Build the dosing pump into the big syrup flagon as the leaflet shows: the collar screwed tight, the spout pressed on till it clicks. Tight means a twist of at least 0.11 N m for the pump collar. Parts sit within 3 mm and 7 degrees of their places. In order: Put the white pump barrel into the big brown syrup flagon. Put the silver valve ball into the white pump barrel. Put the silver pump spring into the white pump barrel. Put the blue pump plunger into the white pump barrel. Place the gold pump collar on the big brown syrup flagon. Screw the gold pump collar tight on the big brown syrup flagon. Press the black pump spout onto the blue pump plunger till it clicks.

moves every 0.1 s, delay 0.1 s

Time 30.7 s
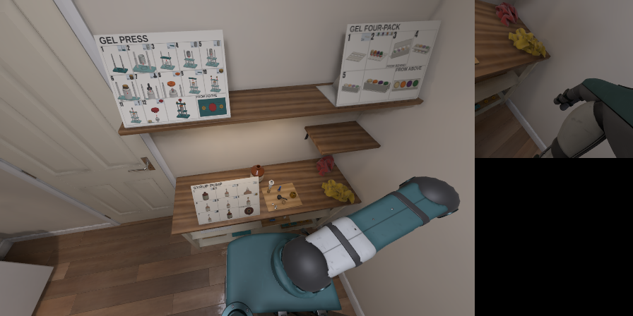C552 R607725290500600500592500539096t515488623i521606624m504606625e620594292

hold
Rm500498500
Ri498500500m500481499
Ri496500500m500456485
Ri495500500m501444462
Ri496500500m502457456
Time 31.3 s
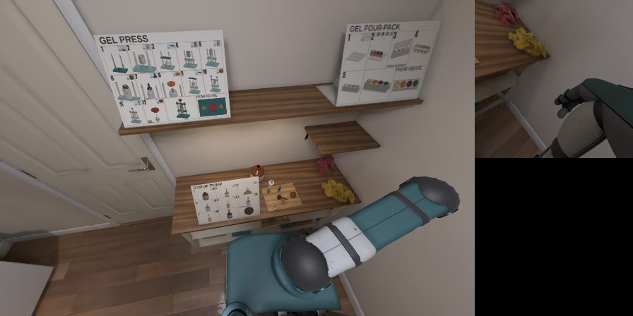C552 R607725290500600500592500539087t515488623i519605624m504575619e620594292

Rm502480467
hold
Rm501498493
Rt500501501i500498501m500500495
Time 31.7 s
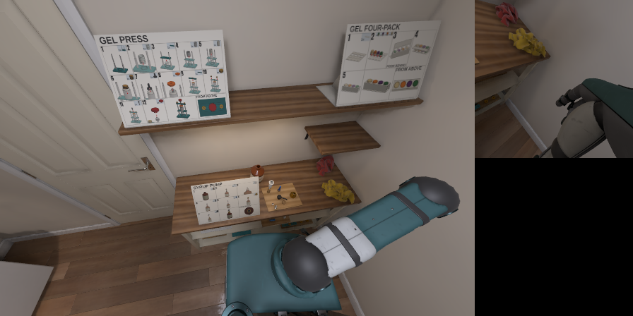C552 R607725290500600500592500539071t515488623i516605624m506544578e620594292

R499500502500499500500t500511501i500483501m500500496
R497500506500497500500t500512501i500484501
R495501513500494500500t500513501i500487500
R493502521499491501500t500509501i500489500
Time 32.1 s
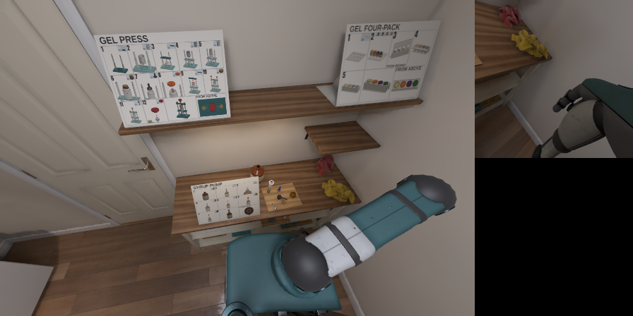C552 R605725293500600500590500544053t515499625i516589625m506544574e619594295

R490503529499487501500i499487500
R487503537499484501500t500503498i500487500
R483503544499483502500t500507499i500495500
R481504547500482502500t500510500i500496500
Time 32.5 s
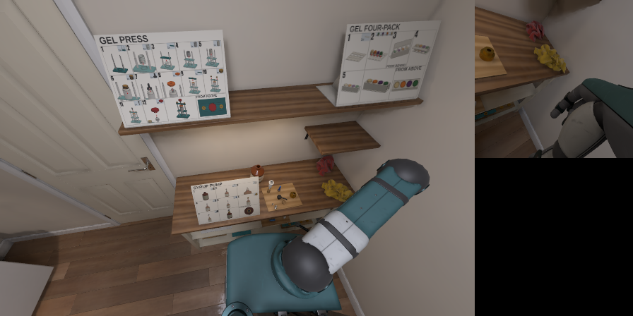C552 R600726308498600498578503562039t515506625i515576625m506544574e609592310

R479503548500482501500t500511500
R477501549500482500500t500511500
R475499550501483500500t500503499i500494499
R473499550501484500500t501514497i502482496m500500497
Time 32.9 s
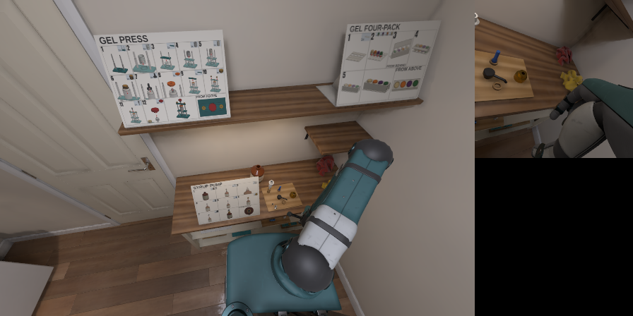C552 R592727325499600497561503579026t515517625i515574625m506544574e597589321

R473499549501485500500t500504499i500495499m500500499
R473498549501486500500t501516498i502489498m500500498
R473498547501487500500t499496501i499511502m500500502
R473498545501488500500
